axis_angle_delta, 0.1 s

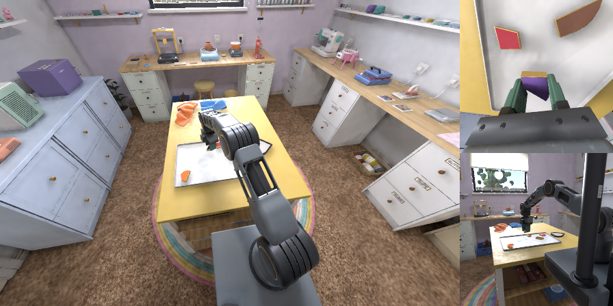R 621 153 83, 0 0 -100, -91 -42 0, 39. Base. Camera -2 153 701, 66 -11 -74, -17 -98 0

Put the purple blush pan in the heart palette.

position: -0.4 -4.6 0.1; rotation: 0.00 -0.02 1.00 3.0; gripper: 3.5
base: 0.0 0.0 0.0
